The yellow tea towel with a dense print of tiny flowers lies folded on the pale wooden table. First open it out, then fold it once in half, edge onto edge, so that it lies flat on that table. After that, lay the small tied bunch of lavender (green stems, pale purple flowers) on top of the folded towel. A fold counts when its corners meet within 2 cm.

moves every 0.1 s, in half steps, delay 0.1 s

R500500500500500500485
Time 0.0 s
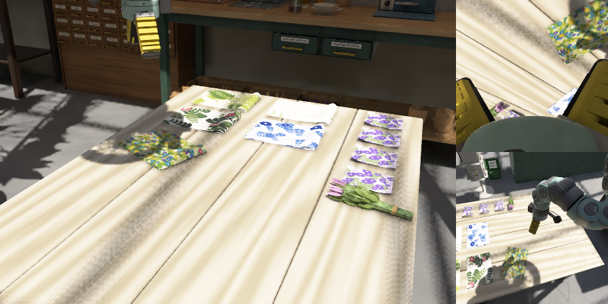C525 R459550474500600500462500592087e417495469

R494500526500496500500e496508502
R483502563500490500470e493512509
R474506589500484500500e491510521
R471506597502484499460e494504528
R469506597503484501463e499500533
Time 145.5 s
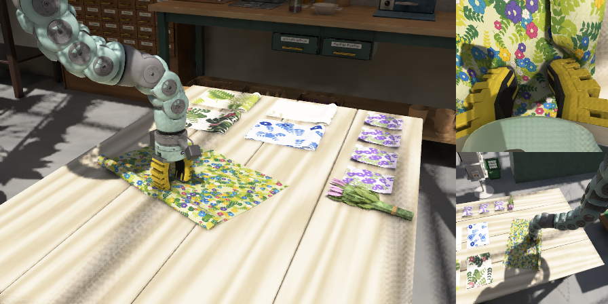C525 R472621468500600500431500427040e440550447

R488506488
R488506488500500500510
R488506488
R491506489500500500510
R492508490
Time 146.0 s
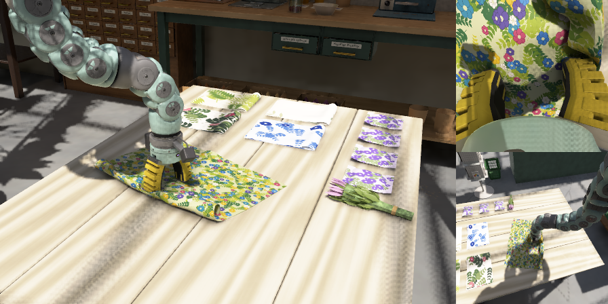C525 R469622465500600499431500428065e438550445

R492506490498500501510
R489508489
R492506490500500500513
R492508490
R492508490
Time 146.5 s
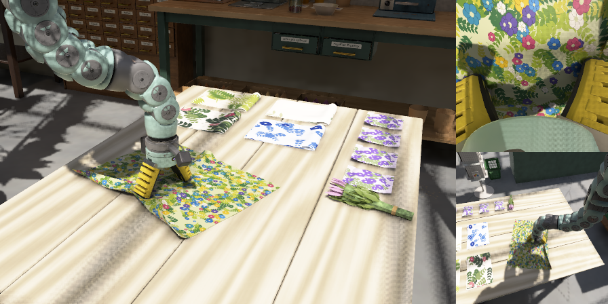C525 R468624463500600499431499428085e437551444

hold
R497502497
hold
hold
hold
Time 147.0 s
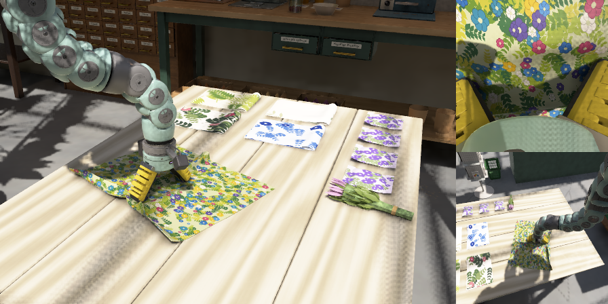C525 R467624462500600499431499428087e436551443

R500502500
hold
hold
R500492500
R500482500
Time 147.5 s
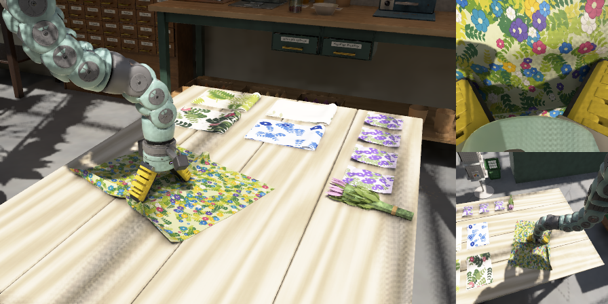C525 R467624462500600499431499428087e436551443

R500468500
R499456498
R502432499
R503422501
R503446501
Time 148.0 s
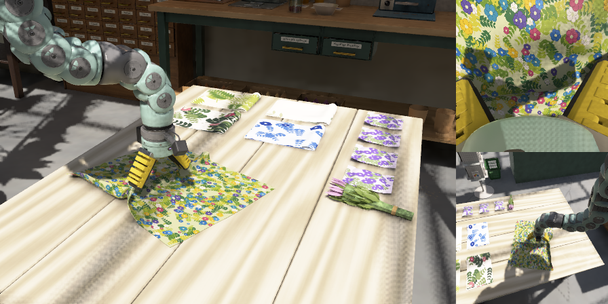C525 R467612462500600499431500427087e432547440

hold
hold
R500500500
hold
hold
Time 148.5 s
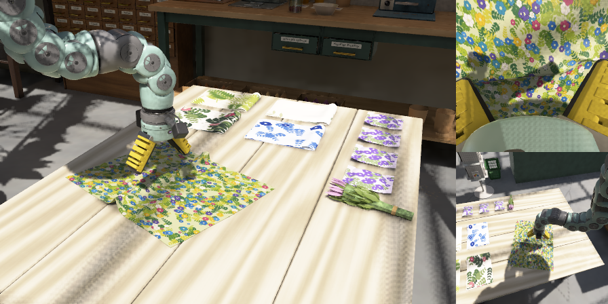C525 R467607462500600499431499427087e432546440

R502498499
hold
R502498499
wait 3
R500502504500516500496
R500502506500530500493
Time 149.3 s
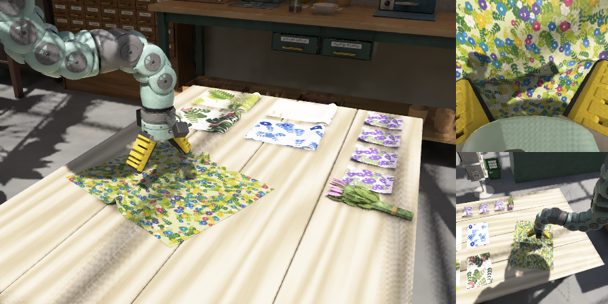C525 R467607462500600499431499428087e432546441

R501502508500538500500
R500502506500540500500
R499502509500540500500
R499502507500540500489
R499502509500540500500
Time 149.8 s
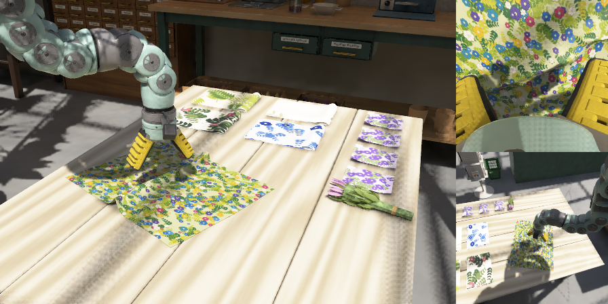C525 R467607464500600499410499456079e431546445

R500502506500540500493
R501500508500540500500
R500500506500540500496
R499502507500538500500
R499502507500538500495
